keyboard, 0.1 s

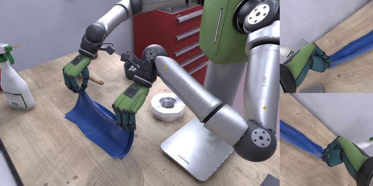R -235 472 638, -7 99 -7, -67 -10 -74, 0, tips 16 32 123, 21 45 124, 4 44 124, -12 47 122, -28 49 109. L -55 469 464, -7 99 -8, 66 10 74, 0, tips 15 -34 124, 22 -47 125, 4 -47 124, -12 -47 122, -28 -49 109. Camera 555, -1 60 80, 100 1 0

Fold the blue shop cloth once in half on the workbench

R> d7 f12 w7 i1 l1 L> d9 f11 w10 i1
